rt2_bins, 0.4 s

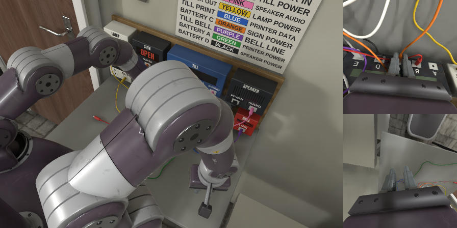R 271 -282 207, 13 6 -99, -43 90 0, 24. L 626 65 59, 50 2 -87, 0 100 2, 11. Base. Camera -50 -307 896, 57 26 -78, 48 -88 6

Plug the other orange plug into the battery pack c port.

0 127 128 128 128 128 128 190 134 130 128 130 128 130 255 128 128 128
